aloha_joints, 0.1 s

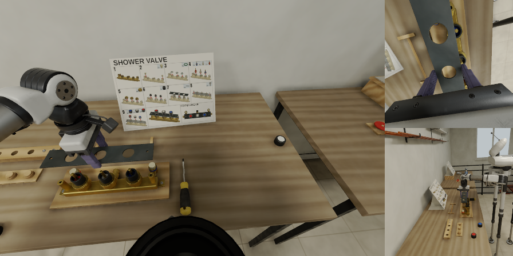R joints -102 108 78 123 68 90 68, 546 230 157, 0 0 -100, -100 1 0, 57. Torso joints 587. Base. Head -6 47. Camera 249 -8 558, 68 -7 -73, -10 -100 0
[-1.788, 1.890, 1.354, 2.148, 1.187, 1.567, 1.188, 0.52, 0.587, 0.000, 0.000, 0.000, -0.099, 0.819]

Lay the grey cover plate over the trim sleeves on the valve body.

[-1.873, 1.865, 1.348, 2.229, 1.200, 1.561, 1.196, 0.40, 0.587, 0.000, 0.000, 0.000, -0.100, 0.819]
